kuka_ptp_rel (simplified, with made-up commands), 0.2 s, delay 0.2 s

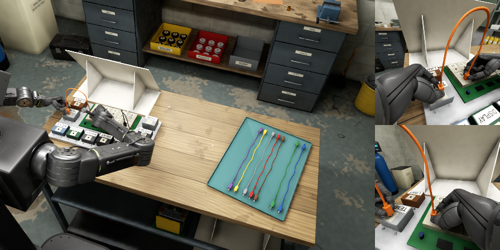R joints 57 29 -87 91 21 -31 105, 556 41 52, 2 69 -73, 100 -1 3, 0, tips 13 31 104, 13 49 105, 6 37 52, -8 36 47, -18 35 43. L joints 58 59 -86 102 59 -19 69, 528 153 65, -3 -67 -74, -100 0 4, 0, tips 13 -32 104, 14 -50 105, 6 -38 53, -9 -36 47, -19 -35 43. Torso joints 797. Base. Camera -352 -693 1214, 65 18 -74, 32 -95 5

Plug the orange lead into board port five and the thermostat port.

R: PTP_REL {A1 0.02, A2 -0.02, A3 -0.02, A4 -0.06, A5 0.04, A6 0.03, A7 -0.02}
L: PTP_REL {A1 -0.23, A2 -0.21, A3 -0.05, A4 -0.37, A5 -0.07, A6 0.26, A7 -0.11}
